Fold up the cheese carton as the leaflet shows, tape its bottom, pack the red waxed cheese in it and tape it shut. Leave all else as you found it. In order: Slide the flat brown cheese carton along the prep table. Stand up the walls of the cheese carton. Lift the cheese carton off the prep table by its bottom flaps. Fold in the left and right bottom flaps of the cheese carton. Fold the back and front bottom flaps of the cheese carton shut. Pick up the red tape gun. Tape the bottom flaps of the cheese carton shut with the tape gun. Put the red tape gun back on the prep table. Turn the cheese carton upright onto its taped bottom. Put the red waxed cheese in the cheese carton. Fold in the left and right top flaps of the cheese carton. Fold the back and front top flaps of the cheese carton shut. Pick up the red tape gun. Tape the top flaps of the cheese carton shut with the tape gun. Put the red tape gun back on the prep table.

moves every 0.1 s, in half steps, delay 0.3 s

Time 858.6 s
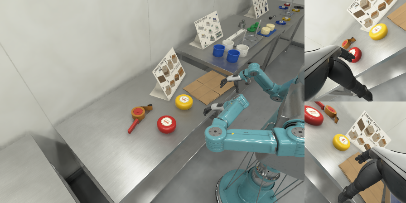C544 R630734515500600500418500557096t515488623i521606624m504606625e707730493 L588731446500600500582500442096t515512623i521394624m504394625e563683374

hold
R500506500 L500506500e504522498
R500518500e502516504 L500518500e509564496
R500536500e502532508 L500536500e514598497
R500550500e505542508 L499550502e518614497
R499558502e507544504 L499558502500500500500e521616497
R500552500e505544503 L500554500e520604498
R500546500e501542506 L501546498e517590503
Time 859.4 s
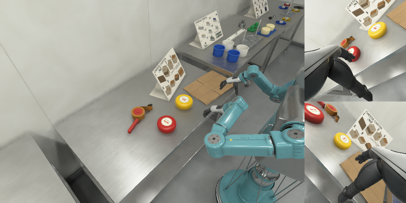C544 R630740515500600500418500557096t515488623i521606624m504606625e707733494 L588736446500600500582500442096t515512623i521394624m504394625e565694373

R500542500e499542509 L500540500e516584505
R500540500e499542509 L500542500e522590506
R500532500e497540512 L500534500e524590510
R500518500e493530515 L500520500e528578512
Re496512510 L502506501e524548510
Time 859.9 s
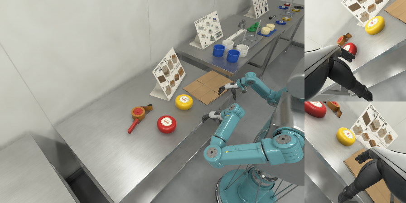C544 R630753515500600500418500557096t515488623i521606624m504606625e709745495 L588749446501600500582499442096t515512623i521394624m504394625e570721373

hold
hold
hold
hold
hold
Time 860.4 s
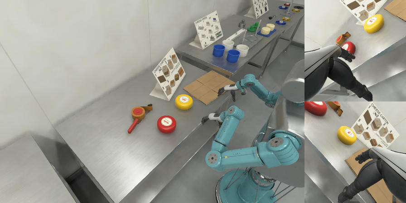C544 R630756515500600500418500557096t515488623i521606624m504606625e708751498 L588752446500600500582500442096t515512623i521394624m504394625e575736375

Lt517491502i501493497m500497500
Lt548461497i502480490m500484497
Lt560431479i504471482m500471491
Lt539411459i505469476m500462481
Lt500419455m500470481
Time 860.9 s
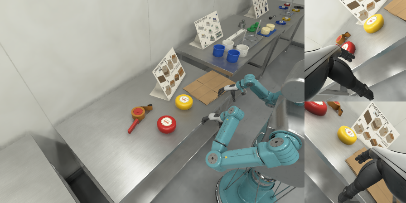C544 R630756515500600500418500557096t515488623i521606624m504606625e708751498 L588753446500600500582500442096t524508624i522392623m504392625e575736375

Lt482448469m500484488
Lt481474484m500492493
Lt489490494i500496495
Lt493496498
Rt518509502i501507497m500503500
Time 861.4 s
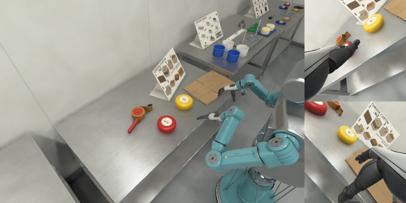C544 R630756515500600500418500557096t515488623i521606624m504606625e708751498 L588753446500600500582500442033t565403578i526361602m504349605e575736375

Rt548539497i502520490m500516497 Lt498499500
Rt560569479i504529482m500529491
Rt539589459i505531476m500538481
Rt500581455m500530481
Rt481552469m500516488 Lt501500500
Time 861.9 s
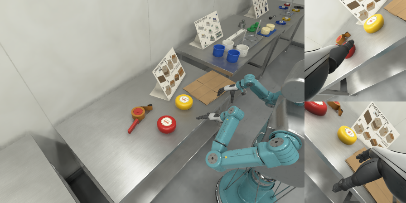C544 R630756515500600500418500557094t548507624i522617619m504616624e708751498 L588753446500600500582500442028t556396574i526360601m504346602e575736375

Rt481525485m500507493
Rt491510493i500504495
R493500500t493505497 L493500503t497499500
R448502503497496493500t495502500 L456504525496504495500t496499500
R399504508493492489500t497501501 L416510549492508490500t497499500
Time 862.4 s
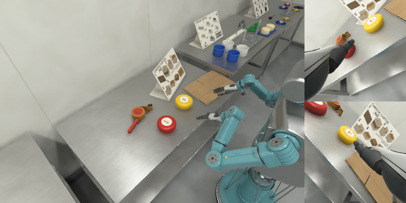C544 R630756515500600500418500557030t561600576i526640602m504652604e708751498 L588753446500600500582500442029t557397574i526360601m504346602e575736375

R371504512492490486500 L391512562490510486500t501500500
R367504509492490486500 L389512565491510488500
R370502509491490488500 L392510565491510488500t501500500
R370504509491490488500 L393510563491510488500t500501500
R373504508493490489500 L396510562492510490500t501500500
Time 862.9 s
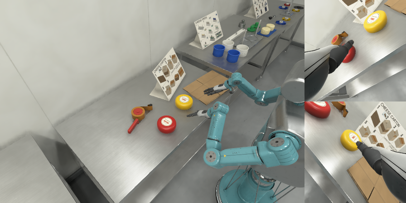C544 R609757516509600496416510553028t556604575i526640601m504653602e689748502 L571755456508599493578490438028t555396574i526360601m504346602e572732377

R381504506492490490500e401420504 L402510559494510491500t497499500
R421502505496494495500e439436511 L435506540497508493500t498499500
R469500504 L473502516t495498500
R496500500501500503500 Lt499500500
L500498500t501501500
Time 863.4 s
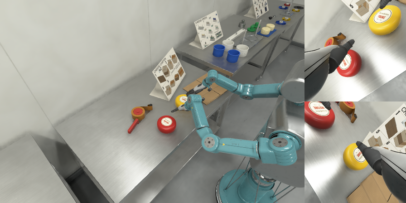C544 R578758518522597489413525544028t556604575i526640601m504653602e657732502 L545758471517597483571476433028t556396574i526360601m504346602e570720391

hold
hold
hold
B502496498
B507488492
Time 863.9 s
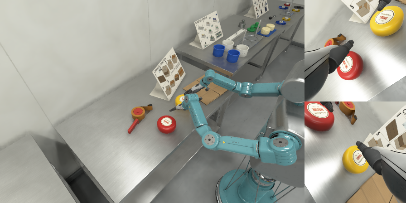C544 R576758518521597489413524544028t556604575i526640601m504653602e655728503 L543758472517597484570476433028t555396574i526360601m504346602e570718394

B512477486
B517467480
B521458475
B524451471
R501502503 B527446468
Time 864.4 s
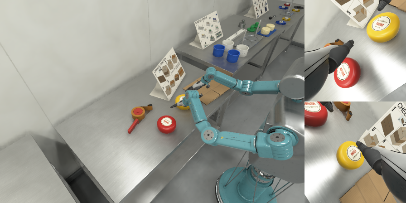C544 R581758528521597489415524546028t556604575i526640601m504653602e658728509 L547758483517597483568476431028t555396574i526359601m504346602e571718402

B528443465
B528442464
B528443465
B527445467
B525450470
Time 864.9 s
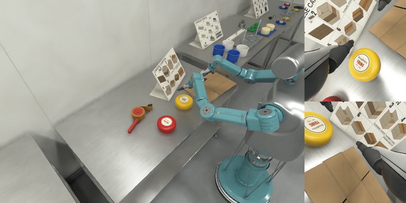C544 R603758571519597486421524556028t556604575i526640601m504653602e676728540 L564758530515597481559476423028t555396574i526359601m504346602e577718444

B522456474
B518464478
B514474483
B509484490
B503493496
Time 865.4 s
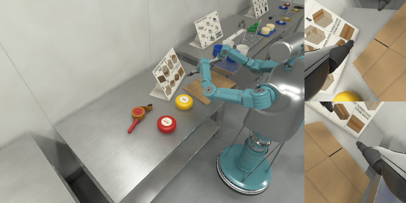C544 R629758609518597484428524565028t556604575i526640601m504653602e699728571 L585758573512597479550476417029t555396574i526359601m504346602e590718487

hold
hold
hold
hold
hold
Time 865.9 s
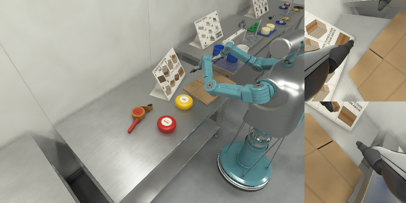C544 R635758616517597484429524567028t556604575i526640601m504653602e706728579 L591758581512597479548476415029t555396574i526359601m504346602e594718499

hold
R493540507 L494540506500498500500
R484580514500498500500 L488582511
R483600516500496500500 L487600513500498500500
R484592514 L489592510500498500500
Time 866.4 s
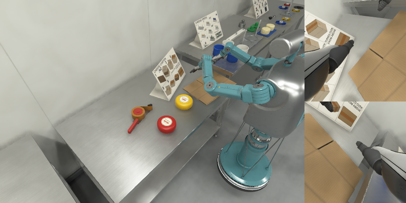C544 R635758616517597484429523567028t556604575i526640601m504653602e706728579 L591758582512597480548477415029t555396574i526359600m504346602e594718499

R492582509 L494580506
R495568504 L496568502502498501500
R499540502 L497540501
R500514500
hold
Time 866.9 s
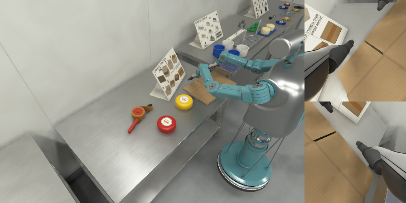C544 R632781620518597484428524565028t556604575i526640601m504653602e703731576 L588781584513597479549475416029t555396574i526359600m504346602e600723501

hold
hold
L500502500
R500502500 L500506500
R500504500 L502510501
R498506499 L500512500
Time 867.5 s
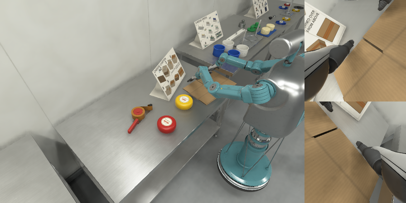C544 R632785620518597484428524565028t556604575i526640601m504653602e703732575 L588785584512597480550476417029t555396574i526359600m504346602e602725501

R498506499 L500512500
R500504500 L500512500
R500504500 L500512500
R500506500 L500512500
R500506500 L500512500m500503503
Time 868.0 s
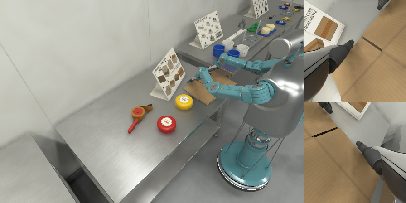C544 R632786620518597484428524566028t556604575i526640601m504653602e703732574 L588787584512597480550476417029t555396574i526359600m504346602e603725502

R500504500 L500514500
R500498500 L500498500m501503502
Lm501500499
R499500502
Lm501500500
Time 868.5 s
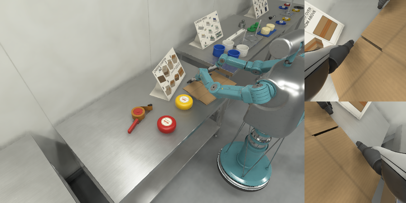C544 R632787620517597484428524565028t556604575i526640601m504653602e702732574 L588789585511598481550478416029t555396574i526359600m503347602e604725502

L501500498m501500500
hold
R498502499500498500500 L502498497498500499500m500501501
R498506499500496500500 L503496495498498499500
R498508499500496500500 L503496495
Lm500500501
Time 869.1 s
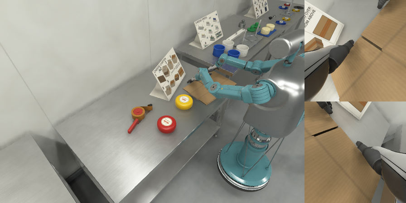C544 R632787620517597484428524566028t556604575i526640601m504653602e702732574 L588789584512597480550477417029t555396574i526359600m505346601e603725502

L501498498
hold
hold
hold
hold
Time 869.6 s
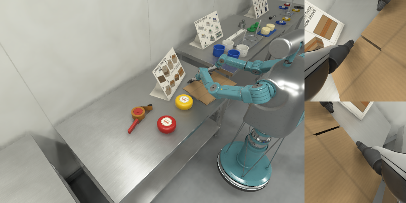C544 R631788620518597484427524564028t556604575i526640601m504653602e702732574 L589788583513597479550476417029t555396574i526359600m505347602e603726501

B498500500
Li501498497 B496500500
B495500500
B494500500
B493500500
B491500500
Ri501503496 Li500497496 B491500500
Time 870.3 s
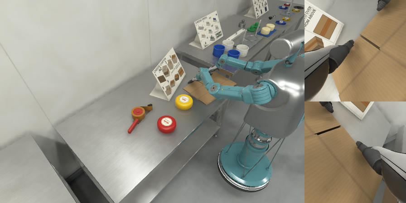C544 R632788618518597485427524564028t556604575i526640601m504653602e703732573 L589788582513597479550476417029t555396574i526359600m505347602e604726500

Ri501503495 Li500497495 B490500500
Li500497496 B490501500
B490501500
R500500500 B490500500
B490500500
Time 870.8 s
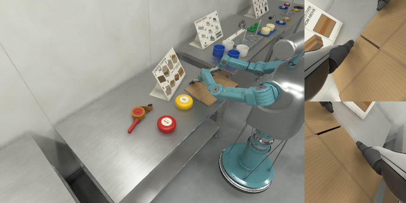C544 R635788615518597485427524564028t556604575i526641600m504653602e706732569 L592788579513597479550476417029t555396574i526359600m505347602e606726496

Ri500502497 B490500500
Ri500502497 B491500500
Ri500502496 Li501498496 B492500500
Ri500503495 B493500500
Ri501503495 B494500500
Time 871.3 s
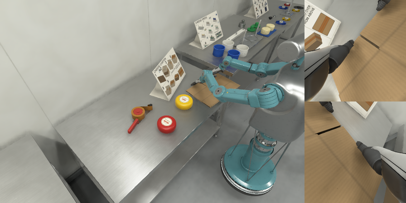C544 R638788610518597485427524564028t556604575i527642600m504653602e709732565 L596788574513597479550476417029t555396574i526358599m505347602e610726492

Ri501503495 B496500500
Ri500501498 B497500500
Ri500500499
Ri500502498
B499500500
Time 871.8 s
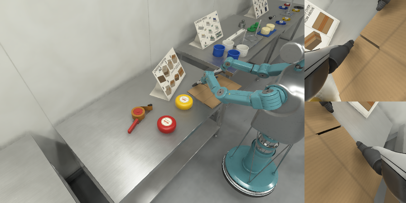C544 R641788608518597485427524564029t556604575i527642599m504653602e711732562 L598788571513597479550476417029t555396574i527358599m505347602e612726489

Ri501503496 Li500498497 B497500500
Ri500501498 Li500499499 B495500500
Li500498498 B493500500
Li500498497 B492500500
Li500499498 B492501500
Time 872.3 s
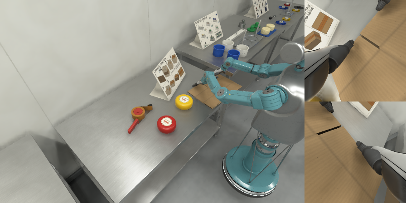C544 R641788607518597484427524564029t556604575i527643598m504653602e712732561 L598788571513597479550476417029t555396574i527358599m505347602e612726488

Ri501502496 B491501500
Ri501503496 B490500500
Ri501503495 Li500498497 B490500500
Ri501503495 Li500497496 B490500500
Ri500501498 Li501497495 B490500500
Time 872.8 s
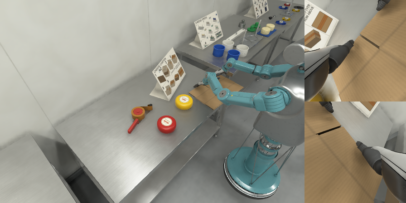C544 R643788603518597485427524564028t556604575i526641600m504653602e714732558 L601788567513597479550476417029t555396574i526358600m505347602e615726485

Li501497495 B491500500
Ri500502498 Li501497495 B492500500
Li500499497 B493500500
Ri501503496 B494500500
Ri501503496 L500500500i500498497 B495500500
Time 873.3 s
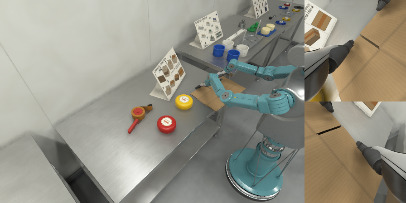C544 R647788599518597485427523564028t556604575i526641600m504653602e718732553 L604788563513597480550476417029t555396574i527358599m505347602e618726480

hold
Ri500500499 B499500500
Li501498496
Li501498495
Ri500501498
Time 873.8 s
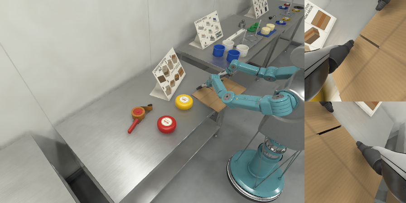C544 R649788597518597485427524564030t556604575i527644597m504653602e719732551 L606788560513597480551476417029t555396574i526358599m505347602e620726478

Ri500502497 Li501497495
Ri500502496 Li500499500
Ri501502496 Li500501502
Ri501502495
Ri501502495
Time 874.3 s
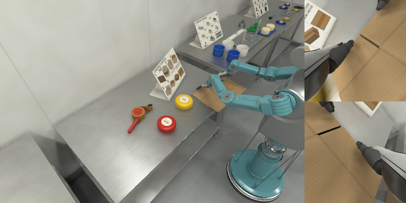C544 R649788597518597485427523564028t556604575i526642599m504653602e719732551 L606788560513597479550476417030t555396574i527356595m505347602e620726478

Ri500501497
Ri500501500
R501500498 L501500498
R506500494i500499502 L506500494
R507496493 L505496492
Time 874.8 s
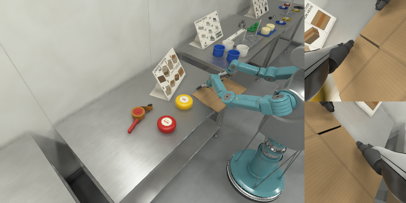C544 R649788597518597484427524564029t556604575i527643595m504653602e720732551 L606788560513597479550476417029t555396574i527357597m505347602e620726478

R501486498 L501486498
R500468507 L494468501
R510444511 L488444493
R529430506 L489428472
R550424496 L494424449
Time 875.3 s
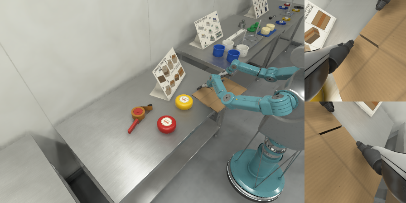C544 R650787596518597485427524564029t556604575i527643597m504653602e721733551 L607787559513597479550476417030t555396574i527357597m505347602e619727477

R554438489 L500438443
R536466492 L501466465
L502490489
hold
hold
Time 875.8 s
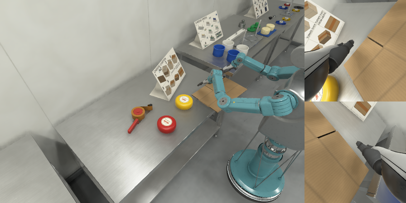C544 R658770596517597485427523564029t556604575i527643597m504653602e729734555 L605770551512597480551477417030t555396574i527357597m505347602e610727468

hold
Rt507495502i499497504m501499501
R500500500t521473516i497487513m500490509
Rt518443535i496476521m500476517
Rt489418545i495468522m500465518
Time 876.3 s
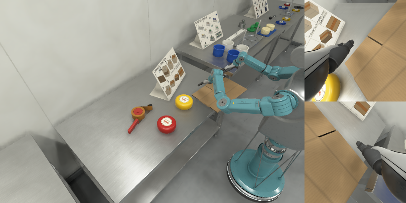C544 R659769596518597485427524564029t556604575i527643597m504653602e731734555 L605769550513597479550476417030t555396574i527357597m505347602e609727467

Rt443408535m500465514
Rt446435518i498484508m500476507
Rt460464502
Rt485486497
Rt492499499i500498501m500497500 L498500499
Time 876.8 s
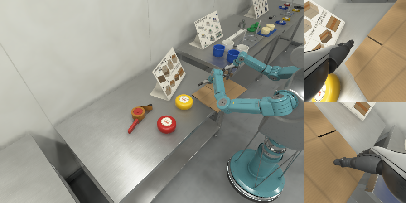C544 R659769596518597485427524564075t557525622i522612622m504618622e731734555 L605769550513597479550476417030t555396574i527357597m505347602e609727467

R510498504502502501500t496508500i500493501m500492500 L490500482500512500500
R522496506505506503500t498513501i500488501m500488500 L480498460500528500500
R529496506506508506500t500512500i500489500m500488500 L474498446500538500500
R530496505506508506500i500493499m500488500 L473498445500540500500
R532496508506508506500t500503499i500493499m500488500 L473500445498540499500
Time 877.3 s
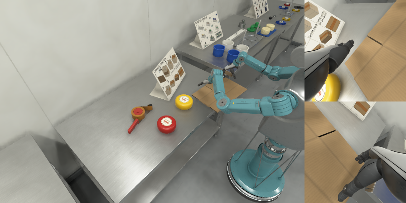C544 R660769596517597485427523564096t516492624i521603625m504604625e731734555 L604769549512597479548476416030t555396574i527357597m505347602e608727466

R531496507506508506500t499502498i500488500m500488500 L471498444498538499500
R531496507507506504500t499507500i500488500m500488500 L471498444500538500500
R531494507507508504500t500510500i500488500m500488500 L473498445500538500500
R531496507506508506500t500511500i500489500m500490500 L473498445498540499500
R531496507504508505500t500510500i500495500m500495500 L473500445498540499500e476484455
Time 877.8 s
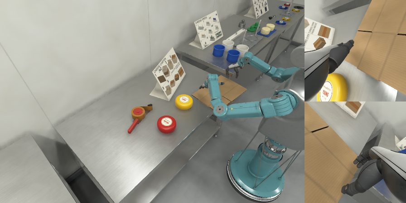C544 R668768598511599489431516571066t515504625i521587625m504584625e740738555 L597769534504597476516476404030t555396574i527357597m505347602e600728452

R530496509504508505500t500510500i500495500m500497500 L472500443498538499500
R531496507507506504500t501506499i500494499m500496499 L472498443498538499500
R531496507507506504500t500500499i500499500m500499500 L473498445500538500500
R531496507507508504500t500502500i500499500m500499500 L473498445500540500500
R531496507506508506500t501514497i500492498m500496499 L473498445498540499500
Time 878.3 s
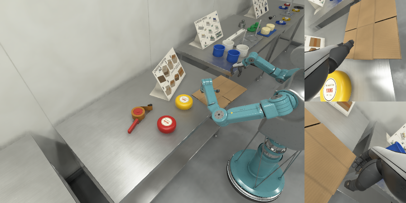C544 R676767600506600494435509576038t515519625i521573625m504572625e749741553 L590768520495597476481476405030t555396574i527357597m505347602e594725439

R531496507506508506500t500502500i501500500m500501500 L473500445497538501500
R520498505i500502500 L481500462500526500500
R508498503502502501500i500505501 L492500483
hold
hold
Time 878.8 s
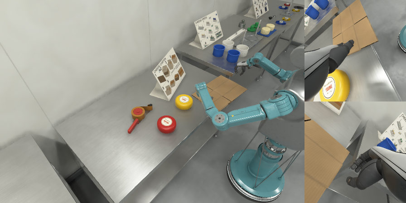C544 R684765603501600500440501580022t516529623i521565624m504568624e757743551 L582768505487597479449475418030t555396574i527357597m505347602e591721429

hold
R500542496t500501500 L503540507499502502500
R501580491500502500500t501506500i500497500m500499500 L506580513
R503590492t500501500i500499500 L507590511
R500570496500502500500t500505499i500497499m500498499 L502570504
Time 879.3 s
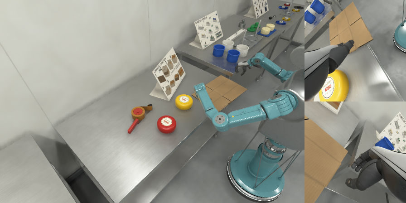C544 R684765603500600501441500581032t515523624i521570625m504571625e758743551 L581768503486597480445476420030t555396574i527357597m505347602e591721427

R499540497t500498500i500501500m500499500 L500538500
R500514500 L501514498
hold
hold
hold
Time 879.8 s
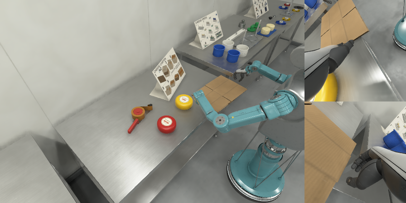C544 R685783602501600500442500582027t515526624i521568625m504569625e760748545 L582785505485597480445475421030t555396574i527357597m505347602e595727430

R499522497 L502510504
R496540495 L505518508500502500500
R490532489 L508516510
R486510489 L509506508
R484500488 L511502509
R486498489 L509502508
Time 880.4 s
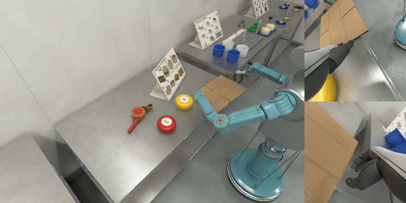C544 R685787601501600500442500582029t515525624i521569625m504569625e760749544 L583787506485597480444475421030t555396574i527357597m505347602e595728431

R487500490 L507500507m500499499
R487500490 L508502505m499499498
R486500489 L508504505498500499500m499499498
R486498489t501499501 L508504505
R486488489500498500500t501502500i502498500 Lm500496495
